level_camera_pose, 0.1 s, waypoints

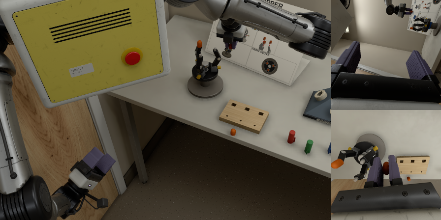R 169 861 1109, 8 96 25, 92 3 -40, 15. L -263 892 645, 69 -37 62, 10 90 42, 94. Base. Camera 1100, -6 73 68, 100 9 0
R542715527508596525592503460015 L434723411569463562510590542094 B500500500

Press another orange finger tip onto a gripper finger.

R530714534506596526595503468008
